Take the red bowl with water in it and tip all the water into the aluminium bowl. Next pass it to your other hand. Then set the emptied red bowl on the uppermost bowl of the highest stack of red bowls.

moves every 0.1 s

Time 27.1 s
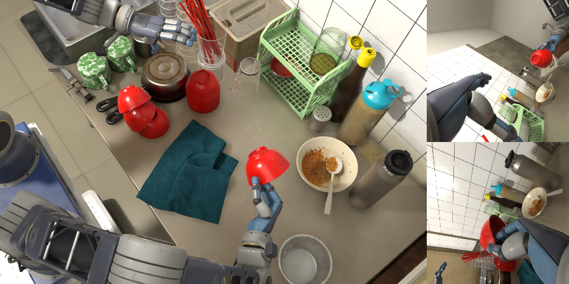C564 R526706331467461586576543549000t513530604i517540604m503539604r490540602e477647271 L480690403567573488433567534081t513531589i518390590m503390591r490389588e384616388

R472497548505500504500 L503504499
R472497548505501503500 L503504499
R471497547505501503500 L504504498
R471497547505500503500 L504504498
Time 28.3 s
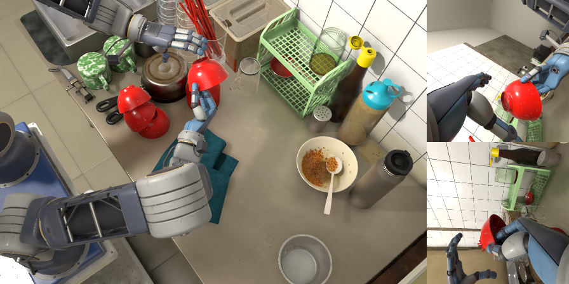C564 R493703388476440576571543556000t513530604i517540604m503539604r490540602e486651299 L486696402567573488433567534081t513531589i518390590m503390591r490389588e388620394

R489498516502500501500 L501502499
R494498508
hold
hold
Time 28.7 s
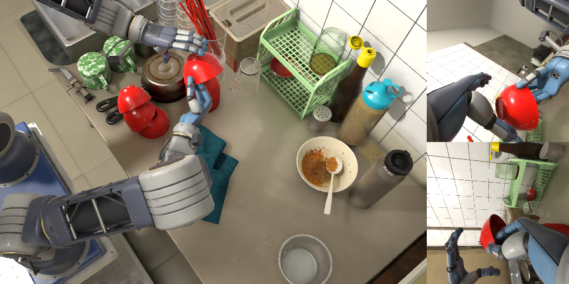C564 R491703392477439576571543556000t513530604i517540604m503539604r490540602e487652303 L486696402567573488433567534081t513531589i518390590m503390591r490389588e389620394

hold
hold
hold
hold
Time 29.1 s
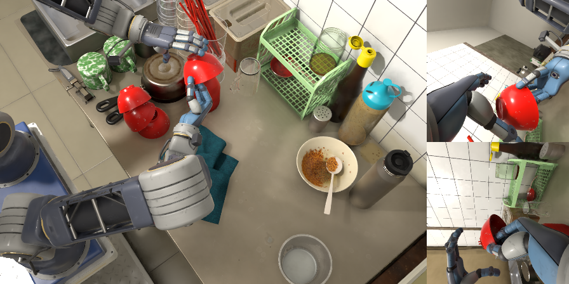C564 R491703391477439576571543556000t513530604i517540604m503539604r490540602e487652303 L486696402567573488433567534081t513531589i518390590m503390591r490389588e389620394

hold
L505506497500501501500
L512513495501502503500
R500500499 L516518493502502504500
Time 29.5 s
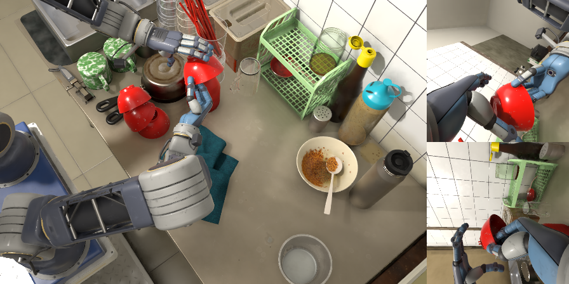C564 R491703391477439576571543556000t513530604i517540604m503539604r490540602e487652302 L490700401565575487432564535081t513531589i518390590m503390591r490389588e391622397

L516518493502502504500
R499499499 L513515494501502503500
L509510496
L504505498
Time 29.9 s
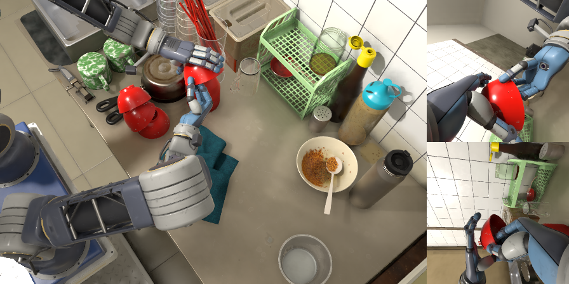C564 R491703391477439576571543556000t513530604i517540604m503539604r490540602e487652302 L495706399562578487431561538081t513531589i518390590m503390591r490389588e397626400

hold
L499499499
hold
hold
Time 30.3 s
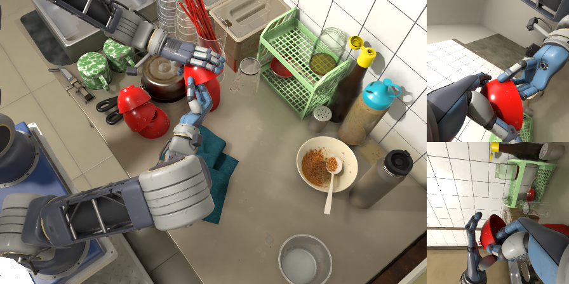C564 R491703391477439576571543556000t513530604i517540604m503539604r490540602e487652302 L495707399562578487431562538081t513531589i518390590m503390591r490389588e397626401

L499499499500500501500
Lt500494506i500512509m500512509r500512509
Lt500488509
L499499500i500511508m500513509r500513509
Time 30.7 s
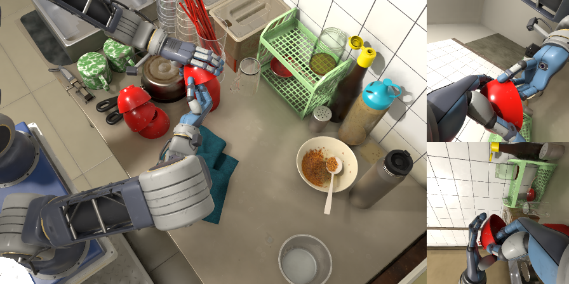C564 R491703391477439576571543556000t513530604i517540604m503539604r490540602e487652302 L495707399561578487430561538081t513524596i518400597m503400599r490399596e397626400

Lt500493505i500511507m500513507r500512507
Lt500503499i500510506m500513505r500512505
Lt500510493i500509505m501500500r500511503
Rt502524488m501496497r500499499 Lt499500499i500501500m501499499r500501501
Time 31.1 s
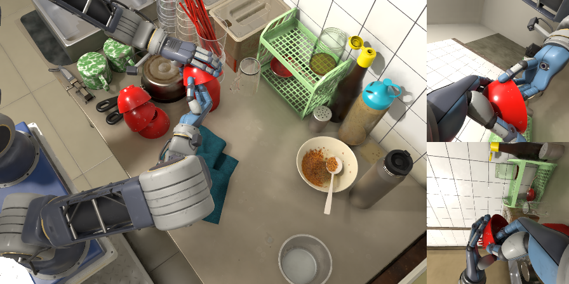C564 R491703391477439576571543556000t513530604i517540605m503538603r490539601e487652302 L495706399561578487430561537081t513527594i518408603m503408604r490413602e397626400

Lt500490504i500505500m500502499
Rm500498498r499501500 Lt500483508i500509502m500506501
Lt500487505i500509501
Rt500524489i498482489m500498499r501498499 Lt500486504i500512503m500507502r500505500
